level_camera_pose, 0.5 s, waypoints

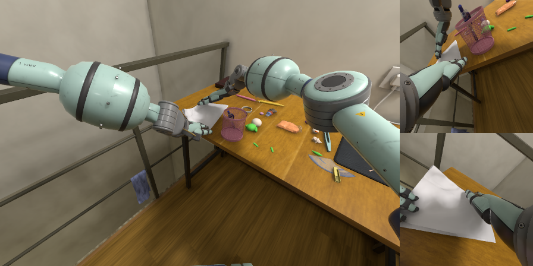R 70 386 621, -3 100 -9, -71 4 71, 28, tips 55 104 74, 26 143 97, 2 150 105, -18 146 97. L -22 399 417, 1 100 4, -41 4 -91, 30, tips 55 -104 74, 27 -144 97, 4 -153 102, -18 -145 97. Camera 1124, 0 62 78, 100 0 0
R517597405497600491429504571028t500500500i500500500m500500500r500500500 L494600354501600504459504409030t500500500i500500500m500500500r500500500

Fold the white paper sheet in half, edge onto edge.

R513599403501599486427510567023t501500500m498491508 L494602354500600500459500409015m502515513r500501500
